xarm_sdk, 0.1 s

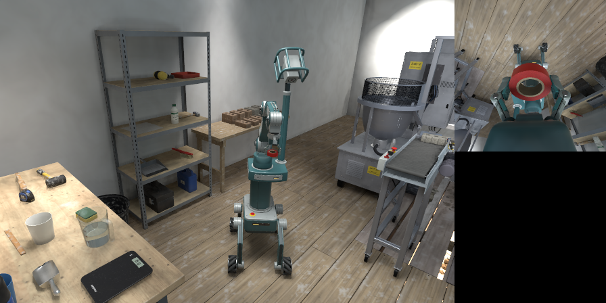R 555 -2 1158, -1 -1 -100, 0 -100 1, 59. Base. Camera 2008 -204 1763, -92 -3 -38, -4 100 1
arm.set_servo_cartesian([554.9, -2.1, 1157.9, 179.6, 0.5, 0.1])
arm.set_gripper_position(716)
base.move(0.0, 0.0, 0.0)

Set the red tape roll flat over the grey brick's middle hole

arm.set_servo_cartesian([554.9, -1.9, 1158.1, 179.6, 0.4, 0.1])
arm.set_gripper_position(595)
base.move(-38.3, 51.3, 2.9)
